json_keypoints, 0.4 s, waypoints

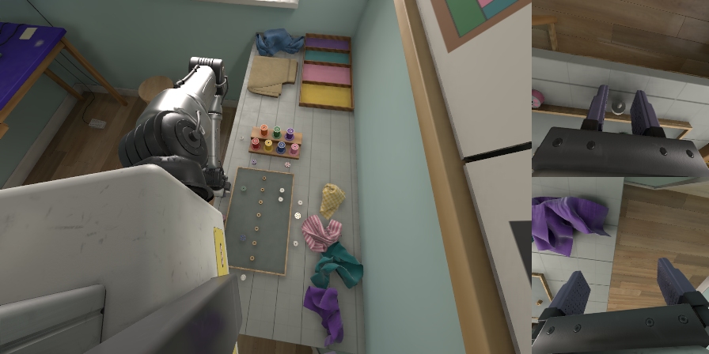R 293 -321 149, 0 0 -100, 0 -100 0, 94. L 25 331 23, 0 0 -100, 33 94 0, 34. Head 79 69. Camera 171 55 814, 7 35 -93, 98 -20 0
{"right": {"points": [292.8, -321.4, 268.6, 292.8, -264.4, 148.6, 292.8, -378.4, 148.6]}, "left": {"points": [24.8, 331.5, 142.7, 33.5, 356.6, 22.6, 15.6, 305.9, 22.8]}, "head": [1.371, 1.200]}

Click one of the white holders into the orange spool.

{"right": {"points": [292.9, -321.4, 268.6, 292.9, -264.4, 148.6, 293.0, -378.4, 148.6]}, "left": {"points": [25.2, 331.0, 139.1, 30.1, 345.3, 19.0, 19.8, 316.2, 19.1]}}
